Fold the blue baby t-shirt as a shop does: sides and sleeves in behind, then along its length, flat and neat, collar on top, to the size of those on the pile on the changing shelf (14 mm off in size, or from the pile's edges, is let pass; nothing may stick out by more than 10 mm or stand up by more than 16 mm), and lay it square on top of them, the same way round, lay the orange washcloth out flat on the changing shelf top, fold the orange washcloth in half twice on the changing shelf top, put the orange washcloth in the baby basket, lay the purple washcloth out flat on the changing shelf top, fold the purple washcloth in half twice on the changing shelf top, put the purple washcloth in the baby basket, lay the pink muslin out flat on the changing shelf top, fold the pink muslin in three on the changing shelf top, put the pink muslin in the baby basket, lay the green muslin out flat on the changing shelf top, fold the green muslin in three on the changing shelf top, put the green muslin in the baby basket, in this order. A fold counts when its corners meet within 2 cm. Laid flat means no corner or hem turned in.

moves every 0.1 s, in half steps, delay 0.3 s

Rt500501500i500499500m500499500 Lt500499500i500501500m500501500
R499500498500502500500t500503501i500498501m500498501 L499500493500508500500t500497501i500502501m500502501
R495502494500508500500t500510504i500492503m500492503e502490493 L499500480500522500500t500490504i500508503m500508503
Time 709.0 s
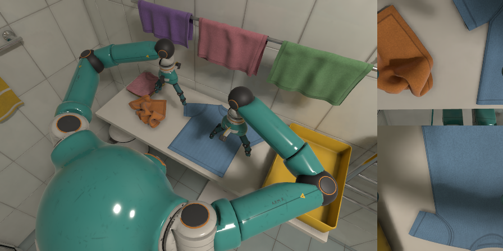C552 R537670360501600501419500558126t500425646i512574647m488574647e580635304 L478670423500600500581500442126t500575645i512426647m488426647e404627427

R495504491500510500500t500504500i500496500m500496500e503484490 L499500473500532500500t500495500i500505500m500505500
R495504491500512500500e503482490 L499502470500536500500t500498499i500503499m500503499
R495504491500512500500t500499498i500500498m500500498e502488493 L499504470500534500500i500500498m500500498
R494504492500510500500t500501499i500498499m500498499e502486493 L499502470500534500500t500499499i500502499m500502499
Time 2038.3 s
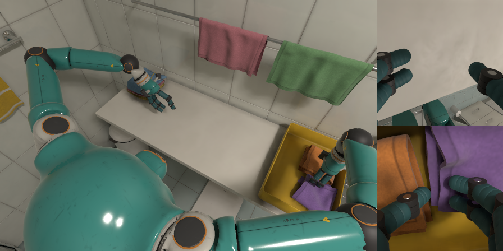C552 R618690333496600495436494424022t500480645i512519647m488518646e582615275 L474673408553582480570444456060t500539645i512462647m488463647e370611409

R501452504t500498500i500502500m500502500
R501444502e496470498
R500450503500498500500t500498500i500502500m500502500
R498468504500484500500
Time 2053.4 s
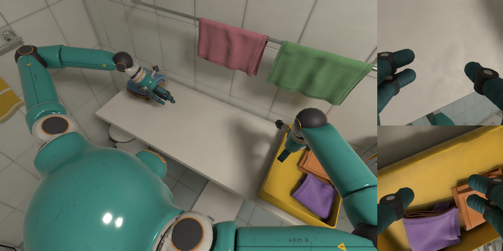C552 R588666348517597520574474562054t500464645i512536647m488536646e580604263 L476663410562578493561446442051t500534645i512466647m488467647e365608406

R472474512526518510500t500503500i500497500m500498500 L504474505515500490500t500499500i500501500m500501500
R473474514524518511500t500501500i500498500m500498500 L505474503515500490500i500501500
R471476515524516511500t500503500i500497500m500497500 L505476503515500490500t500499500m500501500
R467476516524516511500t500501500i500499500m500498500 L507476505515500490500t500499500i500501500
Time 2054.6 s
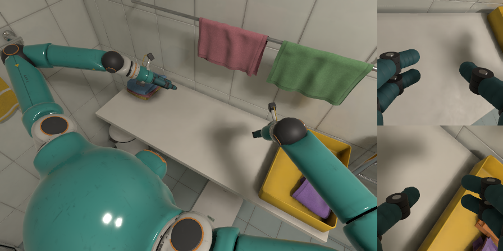C552 R568649359517577561596472508043t500470646i512529647m488530647e577600252 L480646414578561516549458424039t500528645i512472646m488472646e360604401

R470470526530506515500t500501500i500498500m500498500 L515470509520500487500
R475468530531502516500t500503500i500497500m500498500 L516470510522500485500
R477466536531500516500t500500501i500499500 L519468511523500487500t500499499i500501500m500501500
R480466542531500516500 L523468513523500487500
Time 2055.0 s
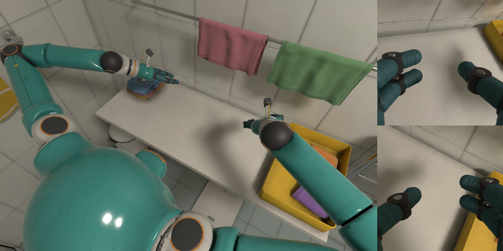C552 R560642365517563576598483493037t500473645i512527646m488527646e578601252 L483639416583550524546465418037t500528646i512473646m488474646e359604401

R482464545531502516500t500501500 L525466516520500487500t500498499i500500501m500500501
R483464547531502516500t500500499m500499500e508512527 L527468517520500487500t500499500i500501500m500501500e514506512
R484462551531502516500t500501499m500501500 L527464517523500487500t500500501m500501500
R486460552531502516500i500499500m500499500 L528464516523500487500
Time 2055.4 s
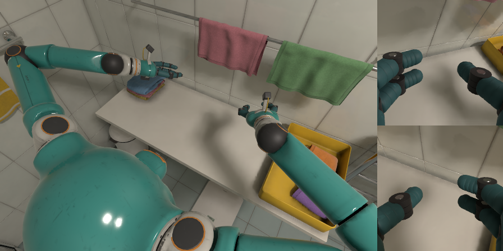C552 R555634374511546588599496490036t500473646i512526646m488526646e579603255 L488632419587538531542474413036t500526645i512474647m488474647e362606403

R487460548531502516500 L527466517520500487500
R494478531519500511500 L517480512511500491500
R499492511 L505494503505500496500
hold
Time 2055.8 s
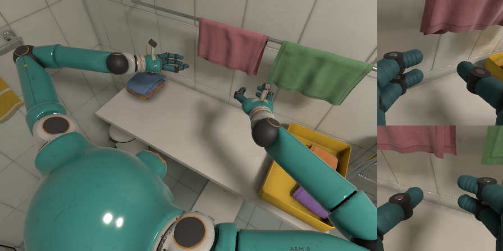C552 R552626384508528596599509489035t500474645i512526646m488526646e580606261 L493625422590525536540483410035t500527646i512474646m488475647e365607405

R499500498
hold
hold
L501502502
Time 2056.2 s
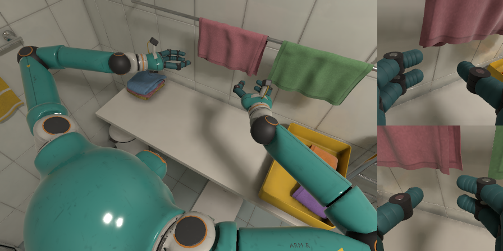C552 R552623387507523597599512490034t500474645i512525646m488525646e581609264 L494623423591521537540485410035t500527646i512475646m488475647e366609407

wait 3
R507498522 L515498516
R513496546 L532496531
R513498551 L539496536
R511498545 L535496531t500499499i500501500m500501500
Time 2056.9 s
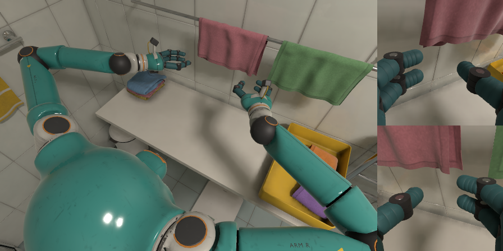C552 R552624387507523597599512490034t500474645i512525646m488525646e581610265 L495623424591521537540485410035t500527646i512475646m488475647e368610407

R510498535t500503500i500497500m500498500 L530498522
R508498529t500501500i500499500 L528498516t500498500i500500501
R504500525t500502500i500498500m500498500 L523498513t500499500i500501500
R501500520 L520500509t500501500
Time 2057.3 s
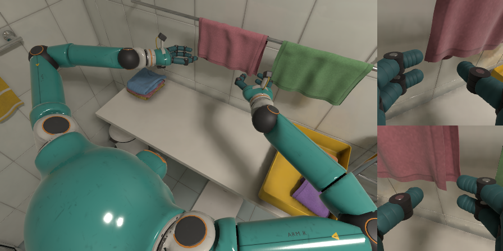C552 R555623398507523597599512490034t500474645i512525646m488525646e582611274 L503623431591521536540485410034t500526646i512475646m488475647e375612411

R496500514t500503500i500498500m500498500e498498514 L517500502t500497499i500504499m500503499
R493500508t500502500e499498511 L513500497t500497500i500503500m500503500
R491500507t500502500i500498500e499500511 L512500493t500497500i500502500m500502500
R488500507i500498500m500498500e497502512 L512500493i500502500m500502500
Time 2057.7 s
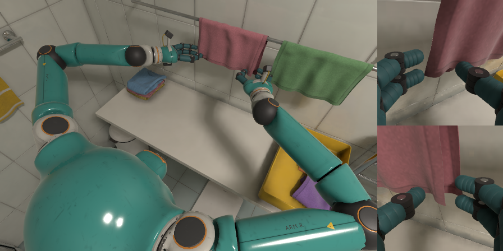C552 R556623402507523597599512490030t500476645i512523646m488523646e581612278 L507622433591521536540485409033t500525645i512475647m488476647e379613413

R489498509t500502500e497502512 L512498493t500498500
R491500507t500501500e499502511 L512500493t500494498i500505499m500504499
R494504505t500502500i500498500m500498500e499502508 Lt500499500i500501500m500501500
Rt500499500i500501500m500501500 Lt500496499i500504499m500504499
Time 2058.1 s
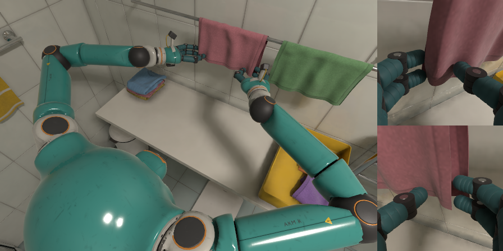C552 R554623404507523597599512490026t500478645i512521646m488522646e581612280 L510622432591521537540485409027t500522645i512478646m488478646e382613414

Rt500503500i500498500m500498500 L499498498t500493498i500506498m500506498
Rt500499500i500501500m500500501 Lt500494499i500505499m500505499
R500500500 Lt500498500i500502500m500502500
Ri500501500 Lt500501501
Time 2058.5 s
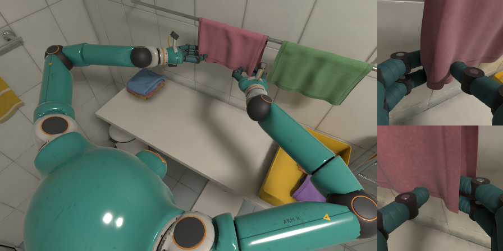C552 R552623405507523597599512490023t500479645i512520646m488520646e581612282 L512622431591521537540485409019t500518644i512482646m488482646e383614414

L500498500t500502501i500499501m500499501
Lt500502501
Li500499501m500499501
hold
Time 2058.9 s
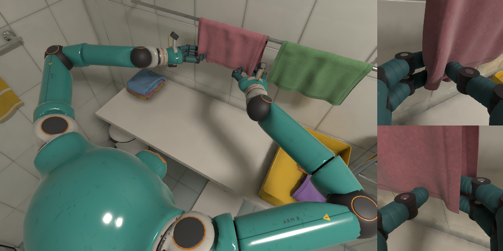C552 R552623405507523597599512490024t500479645i512520646m488520647e581612282 L512622431591521537540485410012t500514644i512485645m488485645e383614414

hold
Lt500501500
Rt500502500i500497500m500497499 Lt500501501
Ri500498500
R498500501m500497500 L499500498t500499500i500502500m500502500
Rt500504500i500496500m500496500 Lt500496498i500503499m500503499
R497500502m500495500 Lt500490497i500507498m500507498
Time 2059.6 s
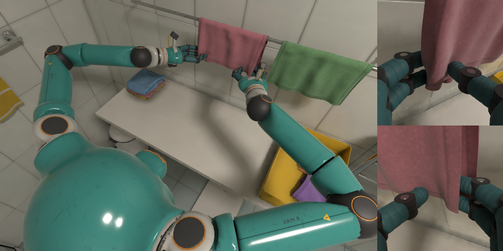C552 R552623405507523597599512490021t500480645i512519646m488518646e581612282 L512622431591521537540485410016t500517645i512484646m488483646e383614414

Rt500504500i500496500m500495500 Lt500486494i500511496m500510496
R498500501t500504500i500496500m500495500 Lm500509497
R498500501i500496500m500495500 Lt500493497i500507498m500507498
Rt500504500i500496500m500495500 L499500498
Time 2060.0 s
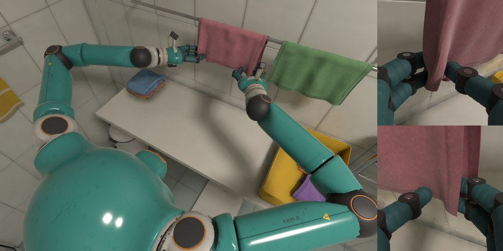C552 R552623405507523597599512490013t500484645i512515646m488513647e581612282 L511622430591521537540485410000t500507642i512491644m488490644e383614414

R498500501t500504500i500496500m500495500 Lt500494498
Ri500496500m500495500 Li500506498m500505499
Rt500504501i500495500m500495500
Rt500504501i500495500m500495500 Lt500493497i500507498m500506498
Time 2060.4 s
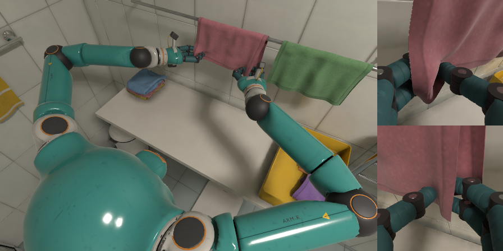C552 R552623406507523597599512490003t500489645i512510646m488508647e581612283 L511622430591521537540485410000t500505642i512493644m488492644e383614414

Rt500504500i500495500m500495500
Rt500506499i500495500 Lt500492497m500506497
R495502491497500502500t500507499i500494500 L497502492497500502500i500507497m500507498
R489506480492500506500t500506497i500496498m500494497 L488506479491498507500
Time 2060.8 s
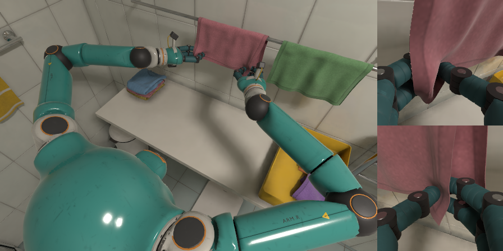C552 R552623406507523597599512490000t500492646i512506647m488504648e581612283 L511622430591521537540485410000t500505642i512493645m488493645e383614414

R485508471488498507500t500512494i500491496m500488495 L482510471486498508500t500492496i500508497m500508497
R483510470486498508500t500518491i500486493m500484492 L481514469486498508500t500491496e489478493
R487508477489498506500 L487510477491498507500
R494504489t500518491
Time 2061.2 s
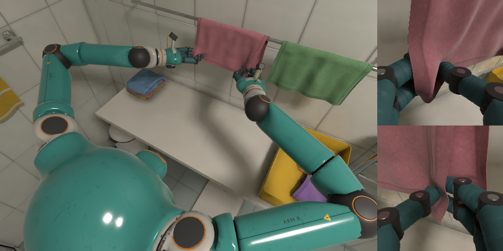C552 R550624403506527596598515490000t500492647i512505648m488504648e581611281 L509623427590526536541483411000t500505643i512493645m488493645e382612414

R499502498498500501500 L499502498498500501500
hold
hold
R500498500
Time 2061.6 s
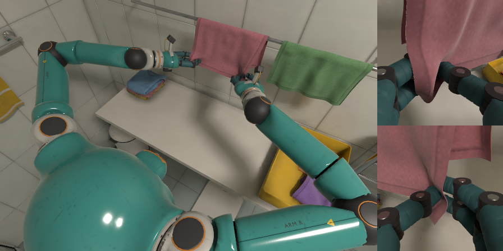C552 R548625399504533594598518490000t500493646i512504647m488503648e581609279 L507625424588531536543479412000t500505643i512493645m488493645e381609413

hold
hold
hold
hold
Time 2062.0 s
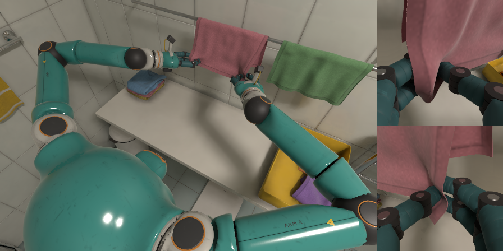C552 R548625399504533594598518490000t500493646i512504647m488503648e581609279 L507625424588531536543479412000t500505643i512493645m488493645e381609413

hold
hold
hold
hold
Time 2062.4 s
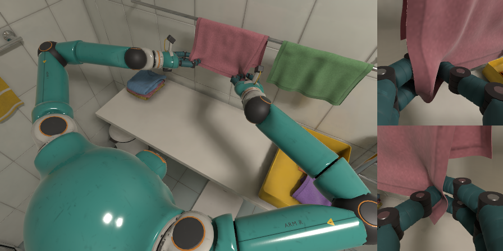C552 R548625399504533594598518490000t500493646i512504647m488503648e581608279 L507625424588531536543479412000t500505643i512493645m488493645e381609413

hold
hold
hold
hold
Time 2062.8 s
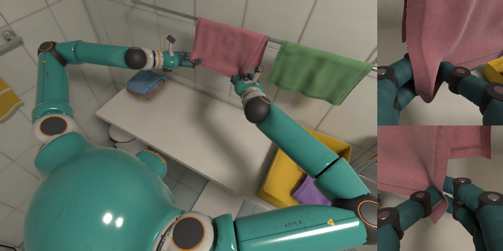C552 R548625399504533594598518490000t500493646i512504647m488503648e581608279 L507625424588531536543479412000t500505643i512493645m488493645e381609413

hold
R490508485491500505500 L490508485492498506500
R479516468483500511500 L479516468484496512500
R474518462482500512500 L475516459482496512500m500508497
R474520462480498511500e496476485 L476518460482496512500
R474518462480498511500 L474518462483498514500i500509496
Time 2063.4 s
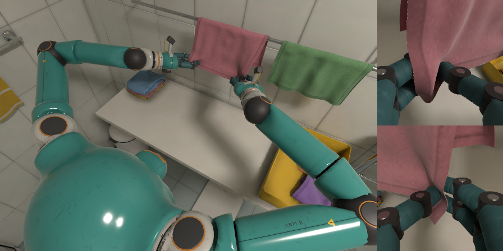C552 R546627396503538592597521488000t500493646i512504647m488503648e581607277 L505627420586537535545476414000t500505643i512493645m488493645e380607412

R474516462483500511500 L474516462483498514500
R473516463483500511500 L474516462483498511500
R474514464483500508500 L477516465485498510500
R477512467485500507500 L478514469487498510500
